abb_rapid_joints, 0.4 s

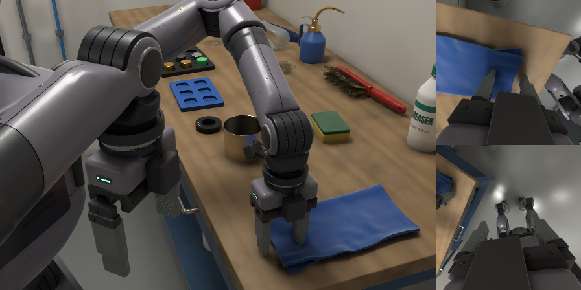R joints 114 3 -80 89 -66 101 -90, 339 34 1088, 0 0 -100, 0 -100 0, 94. L joints -54 132 42 108 107 -66 3, 424 285 898, 1 1 -100, -69 -72 -1, 55. Torso joints 330. Camera 604 -294 1464, -38 75 -53, 90 44 -2
T_ROB_R: MoveAbsJ [113.7,3.0,-79.8,88.7,-66.2,101.0,-89.9], vmax, fine, tool0;
T_ROB_R: g_MoveTo 94.0;
T_ROB_L: MoveAbsJ [-54.1,132.2,42.1,108.5,107.0,-65.5,3.2], vmax, fine, tool0;
T_ROB_L: g_MoveTo 54.7;
Set_torso [329.7];

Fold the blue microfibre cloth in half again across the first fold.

T_ROB_R: MoveAbsJ [113.7,3.0,-79.9,88.5,-66.2,101.0,-89.9], vmax, fine, tool0;
T_ROB_L: MoveAbsJ [-54.6,132.0,42.0,106.9,107.2,-65.6,1.6], vmax, fine, tool0;
T_ROB_L: g_MoveTo 14.0;
